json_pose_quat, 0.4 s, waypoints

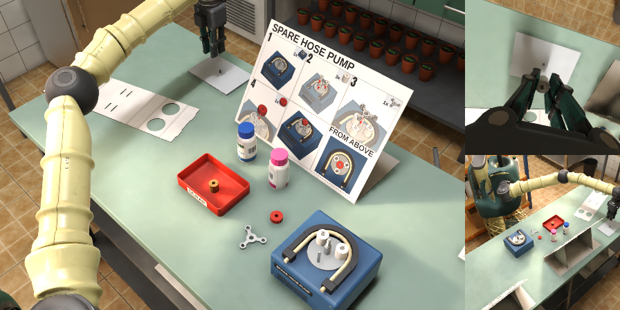R 886 -612 115, 1 0 -100, -83 -56 0, 20. Camera -319 -485 956, 67 -9 -74, -19 -98 -5
{"arm": {"position": [0.886, -0.612, 0.115], "rotation": [0.001, -0.882, 0.471, -0.002], "gripper": 0.020}}

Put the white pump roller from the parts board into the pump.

{"arm": {"position": [0.775, -0.525, 0.158], "rotation": [-0.001, -0.882, 0.472, -0.001], "gripper": 0.016}}
